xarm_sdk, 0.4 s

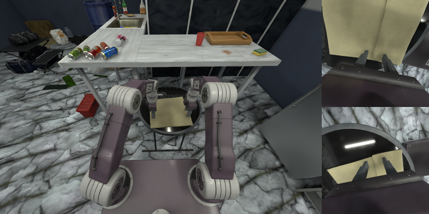R 501 -209 583, 0 0 -100, -100 -4 0, 50. L 494 44 584, 0 0 -100, -100 -4 0, 50. Camera 19 -2 1225, 64 -1 -77, -2 -100 0
right.set_servo_cartesian([500.6, -208.8, 582.8, 180.0, 0.0, -87.6])
right.set_gripper_position(388)
left.set_servo_cartesian([494.4, 43.5, 584.2, 179.9, 0.1, -87.6])
left.set_gripper_position(389)

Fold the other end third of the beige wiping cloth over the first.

right.set_servo_cartesian([492.0, -208.4, 569.1, 180.0, 0.0, -88.0])
right.set_gripper_position(172)
left.set_servo_cartesian([487.7, 42.2, 570.4, 179.8, 0.1, -88.1])
left.set_gripper_position(172)
